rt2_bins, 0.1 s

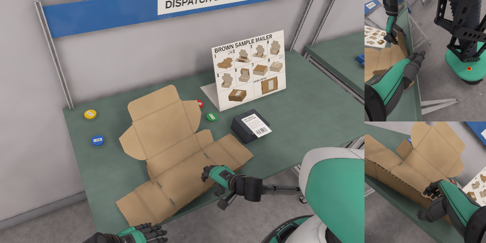R 385 -50 918, 18 2 -98, 98 6 18, 53, tips 15 15 124, 21 81 125, 4 85 125, -12 82 122, -27 84 109. L 321 290 904, 0 1 -100, 3 100 1, 29, tips 55 -104 74, 27 -143 97, 4 -153 102, -17 -145 97, -39 -121 88. Base. Camera 53 371 1834, 53 -41 -74, -55 -83 7

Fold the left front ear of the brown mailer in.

0 128 128 128 128 127 128 134 128 130 128 128 127 128 128 126 128 128 126 128 128 127 128 128 123 128 127 128 128 176 128 128 128 128 128 128 128 128 128 128 128 128 128 128 128 128 128 128
